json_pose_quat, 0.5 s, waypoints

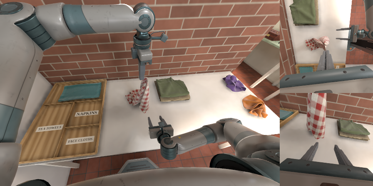R 421 -147 922, 82 0 -58, 0 -100 0, 70. L 532 -65 1215, 0 0 -100, -99 -14 0, 2. Base. Head -7 51. Camera 131 -10 1576, 63 -7 -78, -11 -99 0
{"right": {"position": [0.421, -0.147, 0.922], "rotation": [0.000, 0.887, 0.001, 0.461], "gripper": 0.070}, "left": {"position": [0.532, -0.065, 1.215], "rotation": [0.002, -0.754, 0.657, 0.001], "gripper": 0.002}, "base": [0.000, 0.000, 0.000], "head": [-0.114, 0.884]}

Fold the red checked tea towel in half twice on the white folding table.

{"right": {"position": [0.422, -0.145, 0.922], "rotation": [0.003, 0.888, -0.005, 0.460]}, "left": {"position": [0.532, -0.065, 1.216], "rotation": [0.002, -0.788, 0.615, 0.002], "gripper": 0.001}}
